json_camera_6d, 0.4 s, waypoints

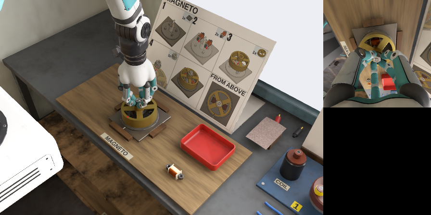R -69 -24 1040, 1 70 71, 96 19 -20, 19, tips 0 -16 146, 18 5 146, 0 16 145, -18 9 146, -13 -14 146. Camera 817, -1 -70 -71
{"arm": {"position": [-0.069, -0.024, 1.040], "rotation": [0.280, -0.683, 0.674, 0.960, 0.192, -0.204], "gripper": 0.019, "thumb": [0.000, -0.016, 0.146], "index": [0.018, 0.005, 0.146], "middle": [0.000, 0.016, 0.145], "ring": [-0.018, 0.009, 0.146], "little": [-0.013, -0.014, 0.146]}}

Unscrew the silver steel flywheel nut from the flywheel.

{"arm": {"position": [-0.068, -0.023, 1.038], "rotation": [-0.146, -0.703, 0.696, 0.989, -0.115, 0.092], "gripper": 0.000, "thumb": [0.000, -0.003, 0.139], "index": [-0.003, 0.001, 0.135], "middle": [-0.002, -0.002, 0.135], "ring": [0.001, -0.001, 0.135], "little": [0.002, 0.001, 0.135]}}
